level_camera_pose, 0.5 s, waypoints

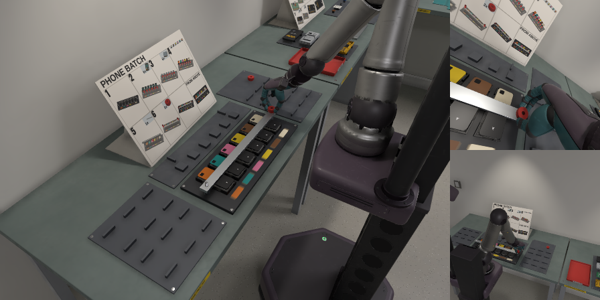R 170 689 998, 0 100 0, -73 0 68, 18, tips 15 30 124, 24 63 125, 6 63 125, -10 43 56, -22 42 51. Camera 737, 0 67 75, 100 0 0
R543672500500600500427500568018t500500500i500500500m500500500r500500500l500500500

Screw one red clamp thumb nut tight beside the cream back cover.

R542672499501600500473500596004t505531487i497484494m500485493r500499500
